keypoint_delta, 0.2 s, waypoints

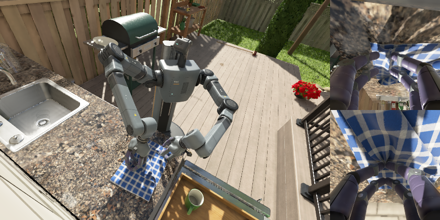R -57 832 396, -20 93 -31, 87 3 -49, 0, tips 22 -8 176, 22 10 177, -22 6 177, -22 -6 177. L 121 829 498, -41 88 23, -44 3 -90, 25, tips 22 22 175, 22 -22 176, -22 -24 176, -22 22 176. Camera 864, 10 69 71, 99 -14 0

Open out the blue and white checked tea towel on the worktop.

R499502500500500500500500500t500524487i500464478m500462475r500538475 L499500498504500508496501493t500496500i500505500m500504500r500495500
